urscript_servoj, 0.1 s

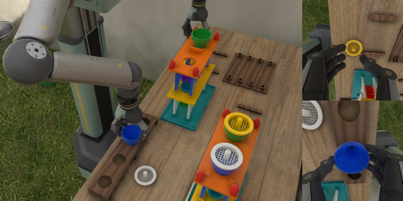R joints 83 70 -123 127 -58 -24 -40, 312 -329 80, 0 0 -100, -100 0 0, 68, tips 0 -45 145, 23 34 147, 0 41 147, -23 33 147. L joints 97 56 -125 135 -66 -17 -16, 330 257 145, -1 0 -100, 100 0 -1, 29, tips 0 24 145, 23 -22 147, 0 -22 147, -23 -22 146. Torso joints 772. Base. Camera 679 -890 943, -31 62 -72, 90 44 -1
servoj([1.4520, 1.2261, -2.1506, 2.2164, -1.0087, -0.4269, -0.6983]) # right
rq_move(117) # right
set_thumb([0.000, -0.045, 0.145]) # right
set_index([0.023, 0.034, 0.147]) # right
set_middle([0.000, 0.041, 0.147]) # right
set_ring([-0.023, 0.033, 0.147]) # right
servoj([1.6844, 0.9748, -2.1834, 2.3523, -1.1488, -0.3014, -0.2794]) # left
rq_move(197) # left
set_thumb([0.000, 0.024, 0.145]) # left
set_index([0.023, -0.022, 0.147]) # left
set_middle([0.000, -0.022, 0.147]) # left
set_ring([-0.023, -0.022, 0.146]) # left
set_torso([0.772])
set_base([0.000, 0.000, 0.0000])

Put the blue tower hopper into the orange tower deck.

servoj([1.4572, 1.2300, -2.1480, 2.2234, -1.0168, -0.4251, -0.6935]) # right
rq_move(148) # right
set_thumb([0.000, -0.009, 0.136]) # right
set_index([0.023, 0.015, 0.142]) # right
set_middle([0.000, 0.022, 0.144]) # right
set_ring([-0.023, 0.013, 0.142]) # right
